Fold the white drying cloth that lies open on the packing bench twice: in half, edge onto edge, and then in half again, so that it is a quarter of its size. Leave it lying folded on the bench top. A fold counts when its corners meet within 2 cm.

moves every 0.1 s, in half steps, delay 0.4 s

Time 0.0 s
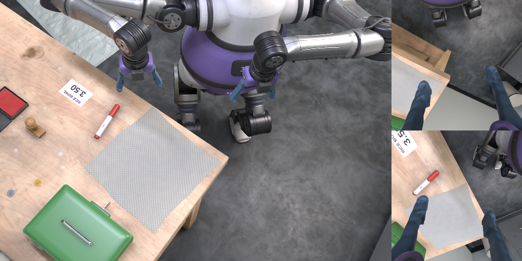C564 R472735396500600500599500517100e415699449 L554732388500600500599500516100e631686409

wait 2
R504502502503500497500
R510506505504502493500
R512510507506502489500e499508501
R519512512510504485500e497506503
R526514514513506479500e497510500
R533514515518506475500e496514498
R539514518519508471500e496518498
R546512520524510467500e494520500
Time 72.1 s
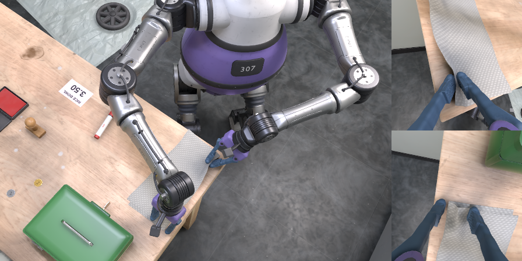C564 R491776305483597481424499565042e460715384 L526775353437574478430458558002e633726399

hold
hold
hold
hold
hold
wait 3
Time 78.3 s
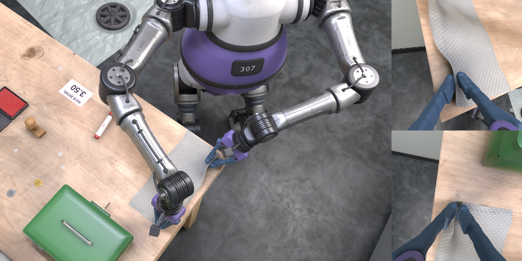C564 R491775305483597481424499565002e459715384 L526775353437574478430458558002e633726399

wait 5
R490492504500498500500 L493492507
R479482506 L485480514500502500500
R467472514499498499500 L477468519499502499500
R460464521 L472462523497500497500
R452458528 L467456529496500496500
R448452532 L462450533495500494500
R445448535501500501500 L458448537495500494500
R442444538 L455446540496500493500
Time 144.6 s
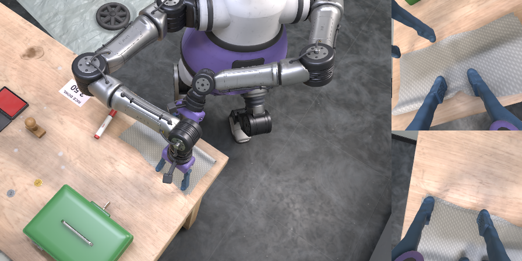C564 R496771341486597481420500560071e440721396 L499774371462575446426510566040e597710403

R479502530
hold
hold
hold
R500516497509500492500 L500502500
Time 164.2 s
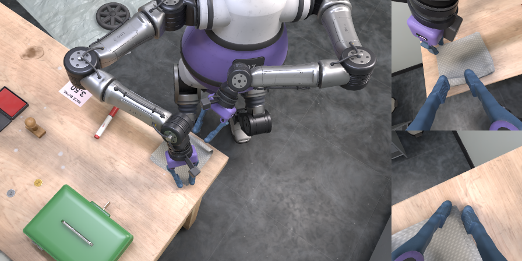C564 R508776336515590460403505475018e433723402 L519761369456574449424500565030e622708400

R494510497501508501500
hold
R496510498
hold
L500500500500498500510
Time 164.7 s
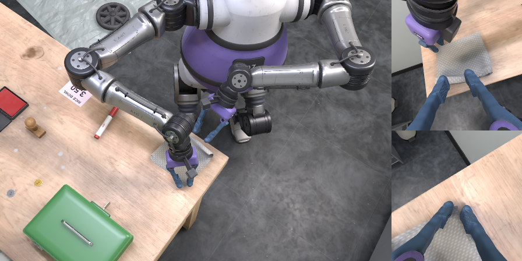C564 R507776335511590459401506486015e434724401 L519761370456574449424500565030e622708400

L504502499508484503500
L511502500521464508500
L516504502527450511500
L516504502529448511500
L516504502529448511500
L517506501528448509500
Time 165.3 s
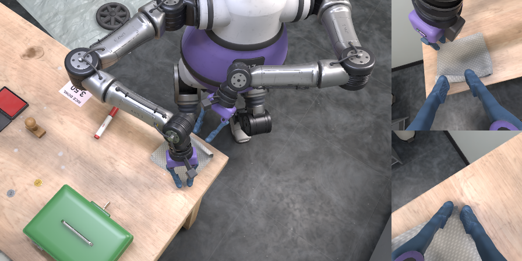C564 R507776335511590459401506487015e434724401 L520761369460576449419496558037e622708400

L516506502528448509500
L514508503529448511500
L517508503529448511500
L518512502528448509500e496510498
L517518503528450509500e499512499
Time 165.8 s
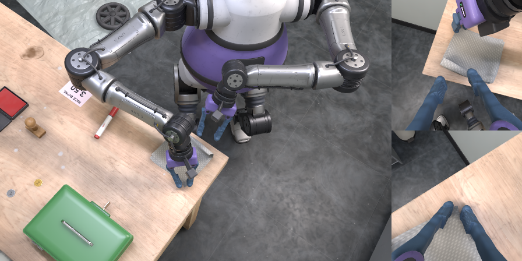C564 R507776335511590459401506487015e434724401 L525762370475586455403477508040e619711399

L517524503529450511500
L517526503528448512500
L513530502528448509500
L507532502520464506500
L501534501508484503500
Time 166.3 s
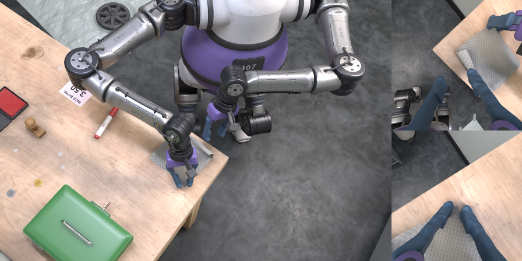C564 R507776335511590458401506487015e434723401 L529765372485594471415472455040e617714399

L500524500
hold
L499502499
hold
hold
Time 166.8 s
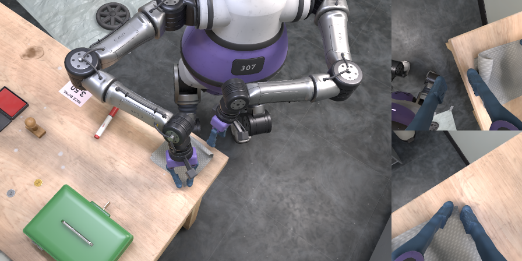C564 R507776335511590459401506487015e434723401 L532774373486597483437477426040e618721398

hold
hold
L499500499
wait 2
L492500486
L485502475
L484506477
L487510480
L492512486
L496514496
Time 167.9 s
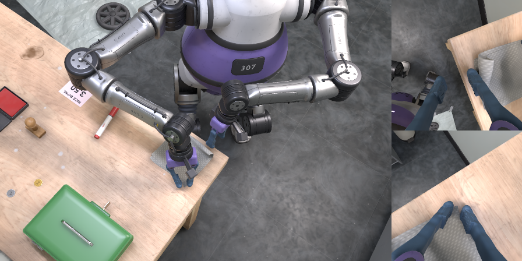C564 R507776335511590459401506487015e434723401 L531774371486597482437477426040e617722398

L499516499
L499516499
hold
L500504500
hold
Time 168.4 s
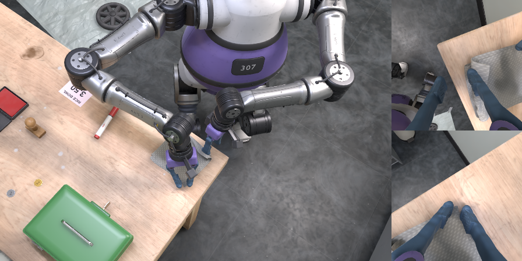C564 R507776335511590459401506487015e434723401 L528776367486597482437477426040e613723399

hold
hold
L500506500
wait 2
L501506501
L503506503
L504506504
L505506506
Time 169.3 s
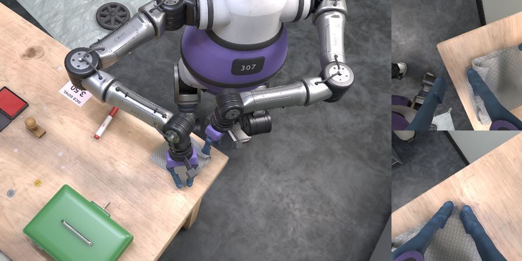C564 R507776335511590458401506487015e434723401 L528778367485597482437476426040e613724399

L507506504
L507508504
L507508507
L507508507
hold
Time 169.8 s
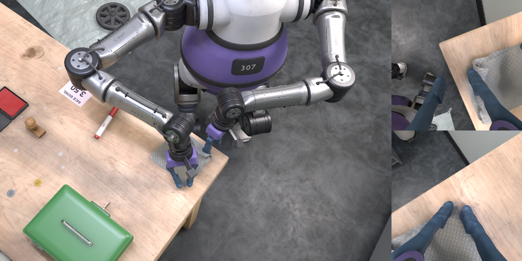C564 R507776335511590458401506487015e434723401 L529778368485597482437476426040e614724398

L504508502503500497500
hold
hold
L503494503501500499500
L505484506
L504468507501500499500
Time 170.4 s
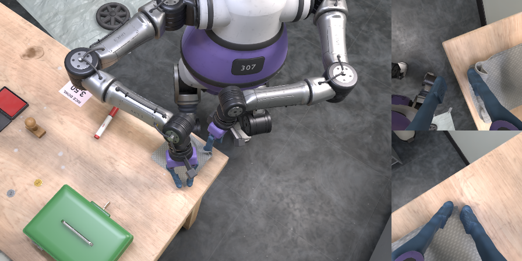C564 R507776335511590458401506487015e434723401 L530778369485597482437476426040e616724398

L500456506
L490450498
L480456491
L483474491
hold
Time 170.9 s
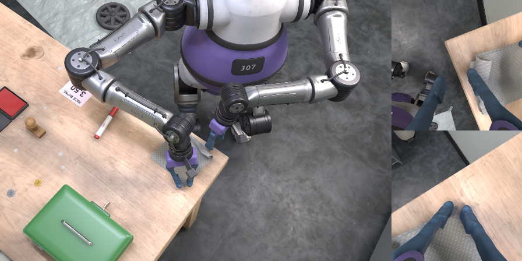C564 R507776335511590459401506487015e434723401 L531773371485597482437477426040e617722398

hold
hold
hold
L495498491515500505524
L491496484528502509500
L489498483534502512500
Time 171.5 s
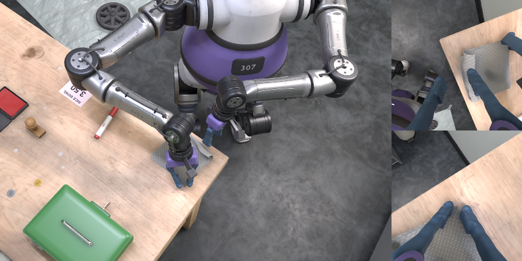C564 R507776335511590459401506487015e434723401 L528765370486597482437477426040e613717399

L486502483531502512500
L487516480520502506500
L488530478508500503500
L493540487
L500540497
